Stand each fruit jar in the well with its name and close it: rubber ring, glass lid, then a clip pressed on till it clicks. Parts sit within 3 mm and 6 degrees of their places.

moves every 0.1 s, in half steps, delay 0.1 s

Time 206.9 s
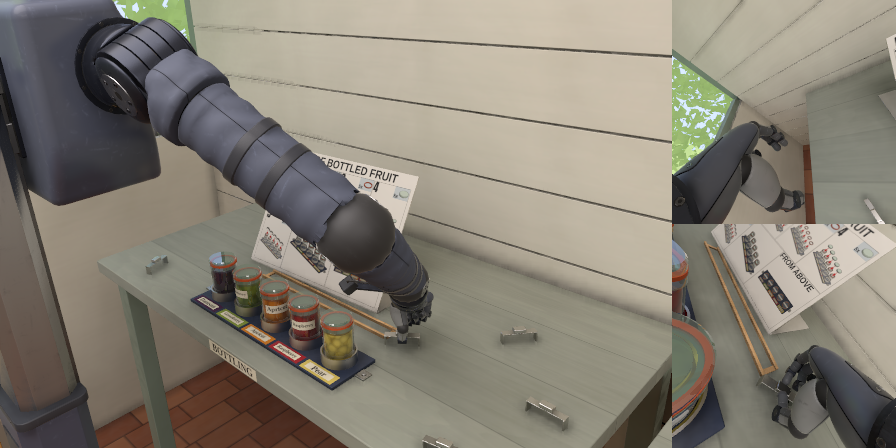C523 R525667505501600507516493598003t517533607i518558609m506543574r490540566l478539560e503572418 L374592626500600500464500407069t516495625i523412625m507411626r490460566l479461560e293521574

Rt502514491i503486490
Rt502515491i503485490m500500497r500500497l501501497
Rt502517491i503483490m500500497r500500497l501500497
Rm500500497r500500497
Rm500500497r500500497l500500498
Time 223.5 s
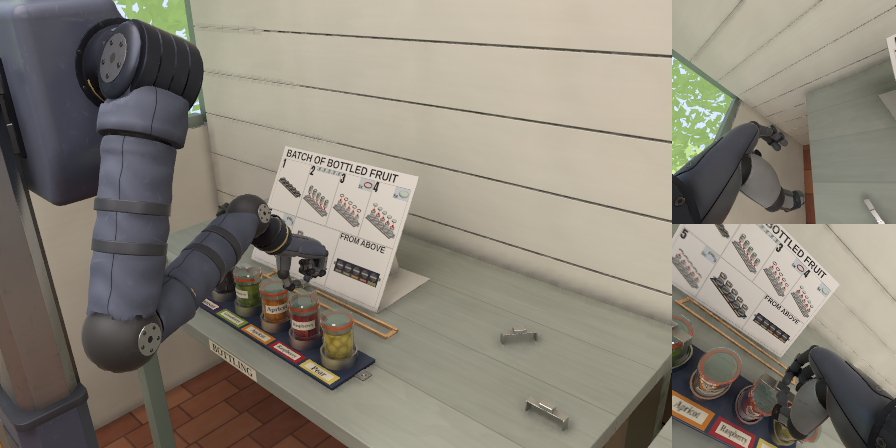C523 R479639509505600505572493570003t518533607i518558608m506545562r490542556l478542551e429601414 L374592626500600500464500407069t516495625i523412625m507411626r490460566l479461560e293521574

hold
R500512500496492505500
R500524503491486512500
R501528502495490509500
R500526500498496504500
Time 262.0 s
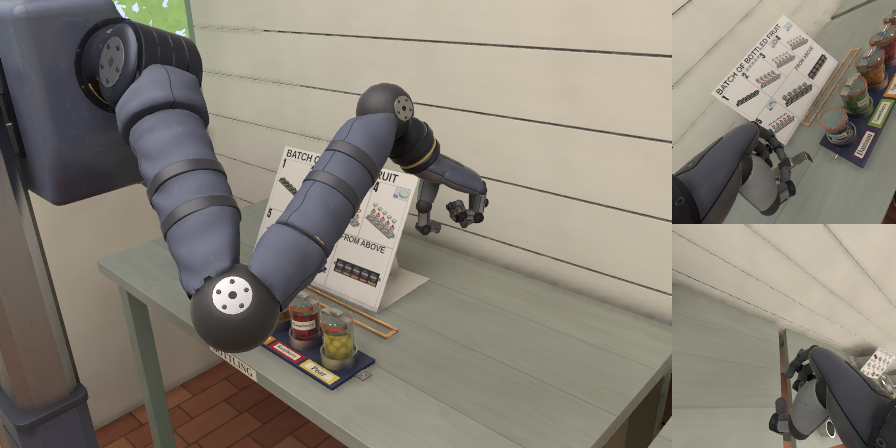C523 R538591457500600500595500533018t517524606i517570608m506544574r490540566l479539559e470582395 L407633578507600502406507467003t518467607i519443609m507455563r490458556l478459551e308554586

L575500440500464500500
L571504442501464502500
L567512446501466502500
L546524462500472500500
L524532482500480500500
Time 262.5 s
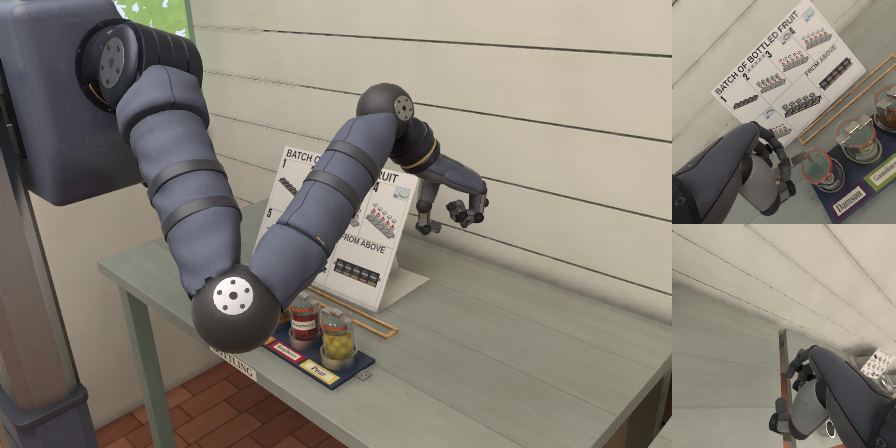C523 R538591457500600500595500533018t517524606i517570608m506544574r490540566l479539559e470582395 L426634562506600504422507438003t518467607i519443609m507455563r490458556l478459551e325592565

L505528494500488500500
hold
hold
hold
hold
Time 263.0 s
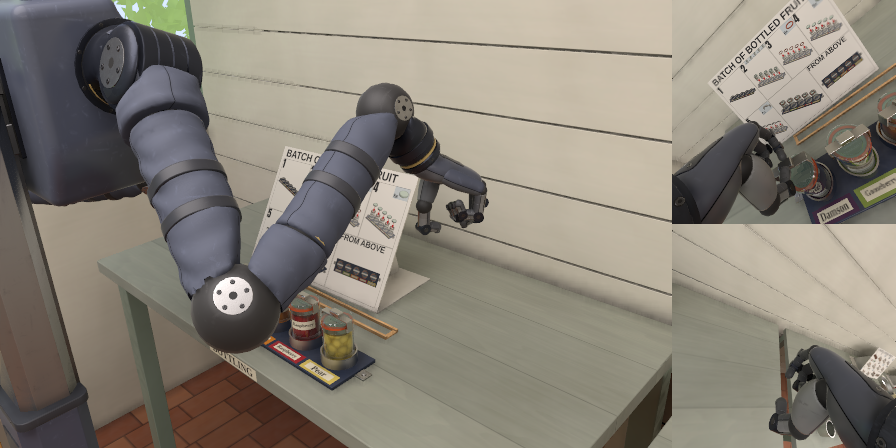C523 R538591457501600500595499533018t517524606i517570608m506544574r490540566l479539559e470582395 L429639560505600505428507431003t518467607i519443609m507455563r490458556l478459551e330597558

L503516500500496503500e509502498
L503530500498490504500e514508492
L502532499
L500528500498498501500
L500520500
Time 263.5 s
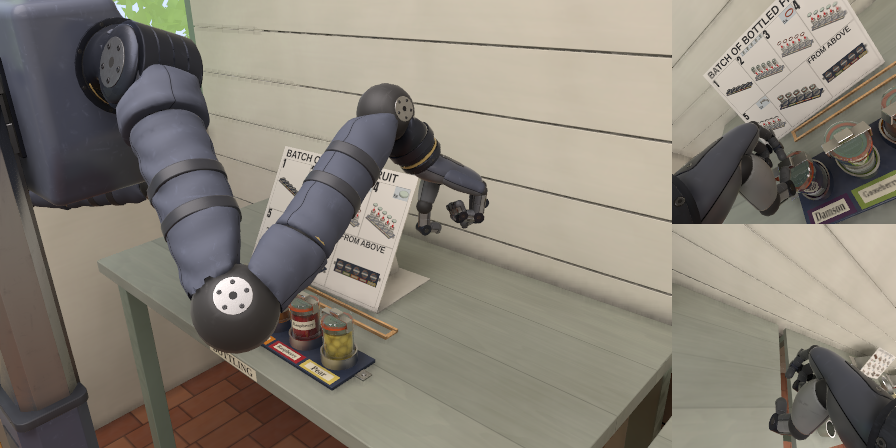C523 R538592457500600500595500533018t517524606i517570608m506544574r490540566l479539559e470582395 L430644560503600504431505428003t518467607i519443609m507455563r490458556l478459551e331598557

L500514500
L499514498
L499518498
L500522500
L498524501
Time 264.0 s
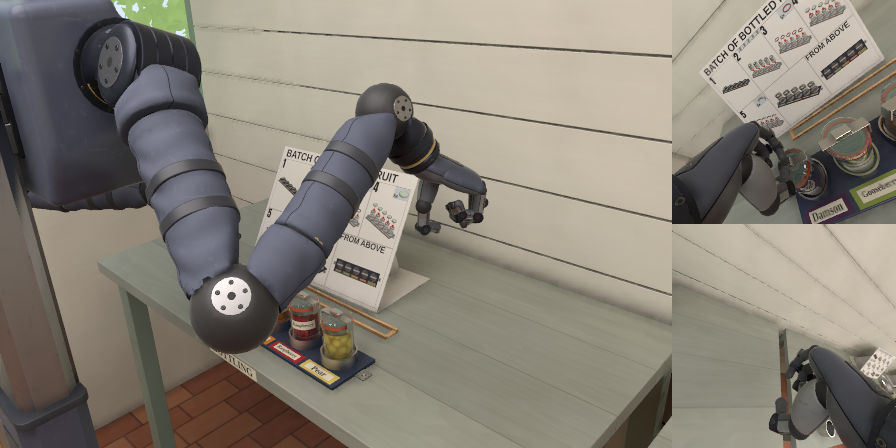C523 R538591457501600500595499533018t517524606i517570608m506544574r490540566l479539559e470582395 L430646560504600504431506428003t517466606i519442608m507455563r490458556l478459551e331598556

L498526501
L498526501
L498526501
R504500505
L498522501
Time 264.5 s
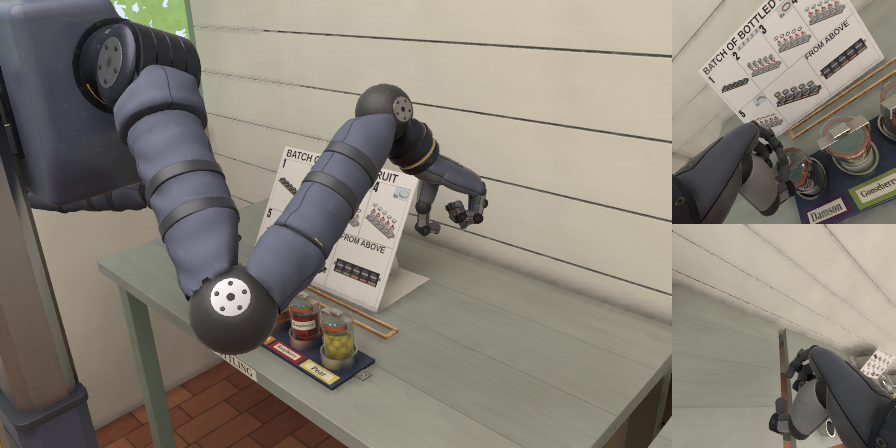C523 R538592457501600500595499533018t517524606i517570608m506544574r490540566l479539559e470582395 L430647560504600504431506428003t517466605i519441608m507455563r490458556l478459551e331599556

hold
L498520501
L498514501
L498506501
L498502501
L498498501
